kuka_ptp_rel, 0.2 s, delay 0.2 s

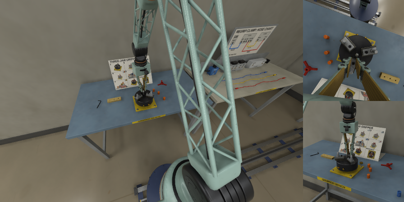R joints -7 35 110 0 34 -5, 742 86 146, 0 0 -100, -21 98 0, 19. Torso joints 167. Camera 56 190 745, 65 -17 -74, -26 -97 0

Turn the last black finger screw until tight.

PTP_REL {A1 0.21, A2 0.02, A3 -0.20, A4 0.20, A5 0.15, A6 -16.37}
GRIP(0.0)
